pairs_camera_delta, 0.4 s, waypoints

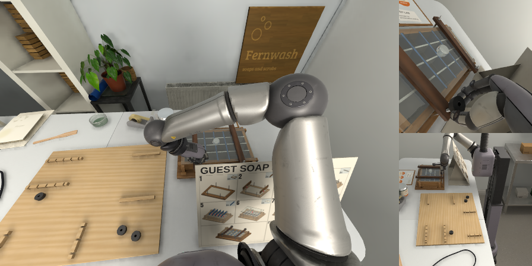R -13 99 494, 0 66 75, 100 -7 6, 19, tips 12 23 105, 20 56 106, 5 54 105, -8 35 47. Base. Head -6 49. Camera 563, 0 -66 -75

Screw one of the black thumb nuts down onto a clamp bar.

position x=-1 y=+9 z=+4 rotation rx=-0.1 ry=+0.0 rz=+0.0 grip=-15 thumb thumb_x=+2 thumb_y=+15 thumb_z=-4 index index_x=-2 index_y=-10 index_z=-3 middle middle_x=+0 middle_y=-6 middle_z=-2 ring ring_x=+0 ring_y=+0 ring_z=+0 | base forward=+0 left=+0 turn_left=+0.0
